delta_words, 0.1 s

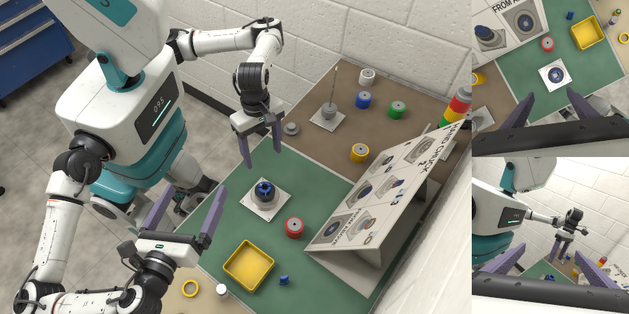R -145 690 408, 31 10 95, 91 -33 -26, 128. L 7 816 589, 6 99 -13, -86 -1 -51, 84. Camera 970, -7 81 58, 100 8 0

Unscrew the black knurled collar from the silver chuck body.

R right 0 tipaway 0 L right 2 down 21 near 36 tipaway 6 cw 16 tipleft 2
